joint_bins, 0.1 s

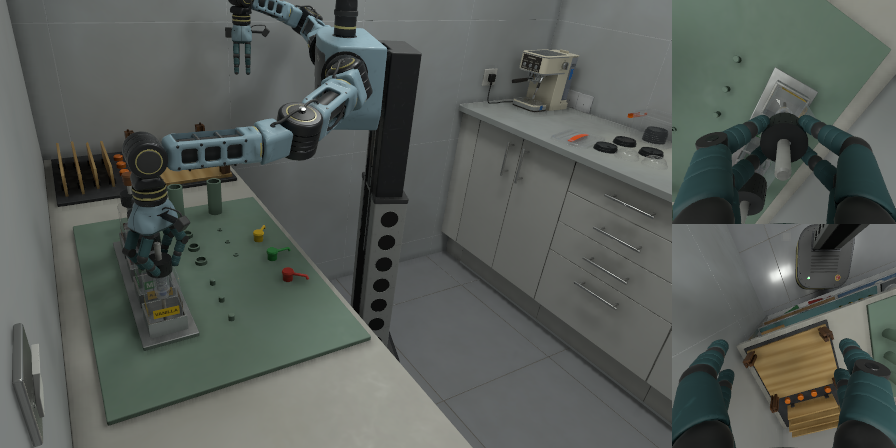R joints 154 85 -129 126 -71 107 133, 340 -331 348, 0 0 -100, 0 100 0, 112, tips 19 -66 131, 19 66 131, -19 66 131, -19 -66 131. L joints 67 63 -56 45 -106 92 27, 488 601 173, 0 -1 -100, 66 75 -1, 28, tips 19 22 130, 19 -22 131, -19 -23 131, -19 23 131. Torso joints 800. Base. Camera 299 1469 736, -15 -86 -48, -99 14 6

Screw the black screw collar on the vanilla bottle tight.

128 128 128 128 128 128 128 255 128 128 128 128 128 128 128 128 128 128 128 128 129 128 127 127 128 128 110 31 128 128 128 128 128 128 128 128 128 128 128 128 128 128 128 128
